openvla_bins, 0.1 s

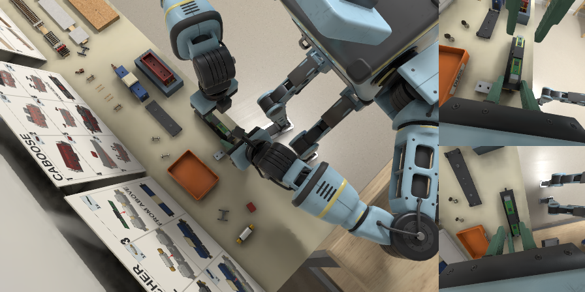R -13 -89 874, -1 34 94, 74 -63 23, 31. L 31 -21 929, -49 -28 83, 74 -64 23, 35. Camera 888, 1 -34 -94

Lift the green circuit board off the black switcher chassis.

129 130 135 128 128 128 71 128 128 128 128 128 128 0
